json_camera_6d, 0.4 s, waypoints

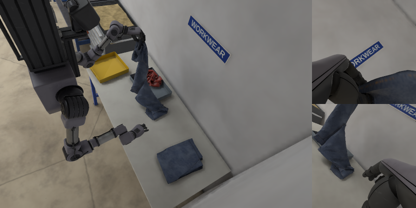R -135 211 1462, 2 38 93, 62 -73 28, 96, tips 15 -12 123, 26 103 125, 5 106 125, -16 106 122, -40 102 103. L -97 -466 1450, 52 48 71, -86 30 42, 3, tips 14 -32 124, 21 -49 125, 5 -50 127, -11 -47 121, -28 -48 109. Base. Camera 2415, 16 -56 -81
{"right": {"position": [-0.135, 0.211, 1.462], "rotation": [-0.787, -0.565, 0.248, 0.617, -0.734, 0.284], "gripper": 0.096, "thumb": [0.015, -0.012, 0.123], "index": [0.026, 0.103, 0.125], "middle": [0.005, 0.106, 0.125], "ring": [-0.016, 0.106, 0.122], "little": [-0.040, 0.102, 0.103]}, "left": {"position": [-0.097, -0.466, 1.450], "rotation": [0.008, 0.824, -0.567, -0.857, 0.298, 0.421], "gripper": 0.003, "thumb": [0.014, -0.032, 0.124], "index": [0.021, -0.049, 0.125], "middle": [0.005, -0.050, 0.127], "ring": [-0.011, -0.047, 0.121], "little": [-0.028, -0.048, 0.109]}, "base": [0.000, 0.000, 0.000]}

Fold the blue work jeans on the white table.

{"right": {"position": [-0.138, 0.209, 1.469], "rotation": [-0.800, -0.555, 0.231, 0.600, -0.752, 0.271], "gripper": 0.096, "thumb": [0.015, -0.013, 0.123], "index": [0.026, 0.105, 0.125], "middle": [0.005, 0.106, 0.125], "ring": [-0.016, 0.106, 0.122], "little": [-0.039, 0.102, 0.103]}, "left": {"position": [-0.066, -0.470, 1.382], "rotation": [0.001, 0.825, -0.566, -0.800, 0.340, 0.494], "gripper": 0.000, "thumb": [0.019, -0.071, 0.106], "index": [0.019, -0.028, 0.115], "middle": [0.005, -0.036, 0.119], "ring": [-0.011, -0.042, 0.119], "little": [-0.028, -0.049, 0.109]}, "base": [0.000, 0.000, 0.000]}
